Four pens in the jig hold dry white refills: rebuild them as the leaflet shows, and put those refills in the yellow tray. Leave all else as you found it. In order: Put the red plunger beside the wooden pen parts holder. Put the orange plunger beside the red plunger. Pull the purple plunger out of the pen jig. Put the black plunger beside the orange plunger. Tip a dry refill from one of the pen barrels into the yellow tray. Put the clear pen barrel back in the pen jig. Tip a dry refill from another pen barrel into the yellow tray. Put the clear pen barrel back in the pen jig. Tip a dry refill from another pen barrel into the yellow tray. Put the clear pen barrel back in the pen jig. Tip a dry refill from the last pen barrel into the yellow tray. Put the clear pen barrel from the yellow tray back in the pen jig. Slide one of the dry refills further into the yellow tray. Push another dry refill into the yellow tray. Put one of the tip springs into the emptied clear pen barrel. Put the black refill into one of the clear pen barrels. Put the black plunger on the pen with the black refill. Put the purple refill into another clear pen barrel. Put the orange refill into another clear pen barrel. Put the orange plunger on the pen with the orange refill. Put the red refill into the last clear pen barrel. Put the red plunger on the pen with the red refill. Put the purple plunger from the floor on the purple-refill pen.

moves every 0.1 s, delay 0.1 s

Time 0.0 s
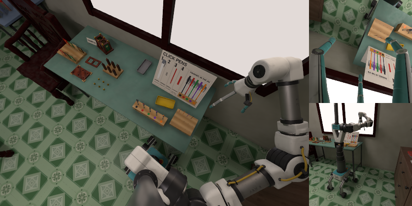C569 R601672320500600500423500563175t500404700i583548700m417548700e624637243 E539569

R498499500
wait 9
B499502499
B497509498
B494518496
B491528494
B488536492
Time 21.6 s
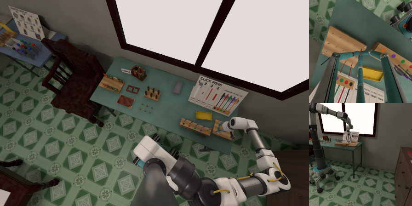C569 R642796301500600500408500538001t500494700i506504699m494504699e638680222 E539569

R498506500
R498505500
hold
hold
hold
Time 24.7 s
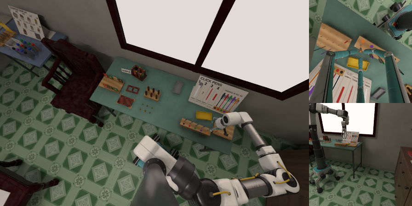C569 R621778303501600500408501538026t500480700i516510699m483510699e640672222 E539569

R498512500
hold
R498501500
Rt500503500i498499500m502499500
Rt500505500i496498500m504498500
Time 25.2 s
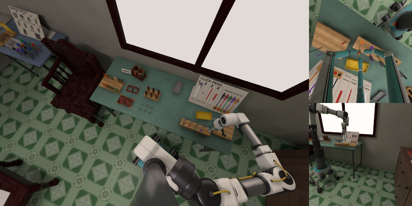C569 R620782303500600500408501538026t500481700i516510699m483510699e640675224 E539569

Rt500505500m504498500
Rt500505500i496498500m504498500
Rt500505500i497497500m504498500
Rt500505500i497497500m504498500
Rt500505500i496498500m504497500
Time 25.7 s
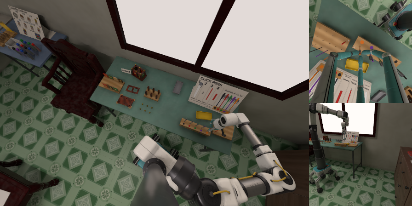C569 R620782303500600500408500538011t500489700i511506699m489506699e640675224 E539569

Rt500505500i496498500m504497500
Rt500501500i496498500m504497500
Ri496498500m501500500
Rt500505498i497498498m504498498
Rt500510497i493496497m509495496
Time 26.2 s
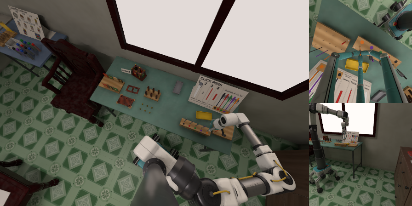C569 R620782303500600500408500538004t500491700i507504700m492504700e640675224 E539569

Rt500511496i491495496m511494495
Rt500508497i493495497m508494496
Ri493495497
hold
Ri492495497
hold
Rt500508497i492495496m509494496
R500499499i492494496
R504499498t500509497i491494496
R507498497
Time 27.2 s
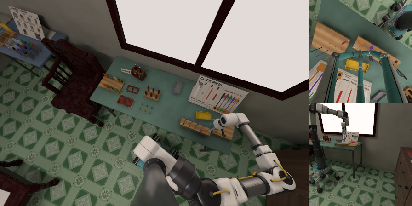C569 R620782303500600500407500538002t500493699i506504699m494504699e639675224 E539569

R508498496m510493496
R507499497
R504499498
R501498499500500500500
R500497499i489492495m512491495
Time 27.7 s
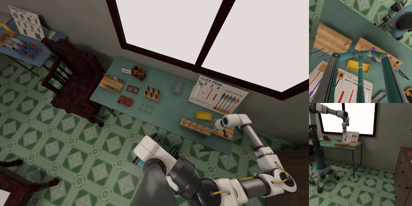C569 R623782302500600500408500538001t500495699i507505699m493504699e640675222 E539569

R500495499t500508497i488492495m512491494
R500494499
R499492500
R497493500
R497493501
R497491500
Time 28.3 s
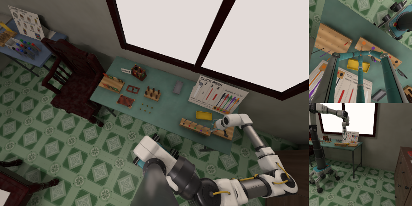C569 R623780302500600500408500538001t500495699i506504699m493504699e640674221 E539569

R498486500
R498482499m512493495
R499482500
R499488500
hold
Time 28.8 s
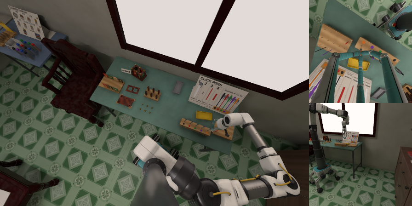C569 R623775302500600500407500538001t500494699i506504699m493504699e641672220 E539569

hold
hold
R499493499
R500487499
R502477499e502489494
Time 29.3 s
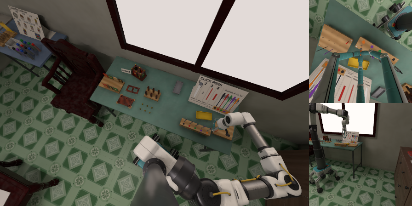C569 R623773302500600500407500538001t500494699i506504699m493504699e641672220 E539569

R506472498e503484491
R522473496
R539482493
R553495491
R555509490
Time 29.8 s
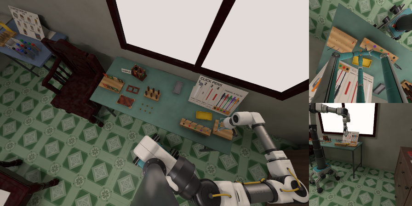C569 R632764301500600500407500538001t500494699i506504699m493504699e642667217 E539569

R546528491
R534542494
R520551497
R511552498
R504543499
